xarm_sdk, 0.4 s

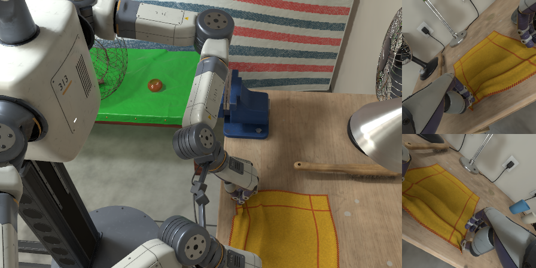R 519 -285 442, 0 0 -100, 100 3 0, 26, tips 16 26 125, 21 67 126, 4 67 125, -13 68 122, -27 70 109. L 505 -85 430, 0 0 -100, -100 -3 0, 0, tips 12 -48 122, 20 -47 124, 4 -49 125, -13 -47 122, -28 -49 109. Base. Camera 508 -594 1252, -12 65 -75, 99 13 -4
right.set_servo_cartesian([518.8, -284.5, 442.0, -179.8, -0.1, 91.7])
right.set_gripper_position(228)
right.move_thumb(15.5, 26.4, 124.6)
right.move_index(21.2, 66.9, 125.9)
right.move_middle(4.3, 67.3, 125.4)
right.move_ring(-12.6, 67.7, 121.7)
right.move_little(-27.3, 69.9, 109.4)
left.set_servo_cartesian([504.5, -84.8, 429.9, 180.0, 0.0, -88.1])
left.set_gripper_position(0)
left.move_thumb(12.0, -47.6, 122.3)
left.move_index(19.5, -47.1, 124.5)
left.move_middle(3.5, -49.2, 124.6)
left.move_ring(-12.5, -46.6, 122.0)
left.move_little(-27.9, -48.6, 109.4)
base.move(0.0, 0.0, 0.0)

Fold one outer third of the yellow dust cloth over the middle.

right.set_servo_cartesian([515.9, -266.6, 427.5, -178.4, -0.1, 91.2])
right.set_gripper_position(263)
right.move_thumb(14.5, 24.4, 124.6)
right.move_index(21.2, 68.9, 125.9)
right.move_middle(4.3, 69.3, 125.4)
right.move_ring(-12.6, 69.7, 121.7)
right.move_little(-27.3, 71.9, 109.4)
left.set_servo_cartesian([504.6, -85.0, 430.2, 180.0, 0.0, -88.1])
left.move_thumb(17.4, -63.2, 115.0)
left.move_index(19.6, -35.5, 119.7)
left.move_middle(4.6, -43.8, 122.2)
left.move_ring(-12.5, -47.3, 122.0)
left.move_little(-27.8, -49.4, 109.3)
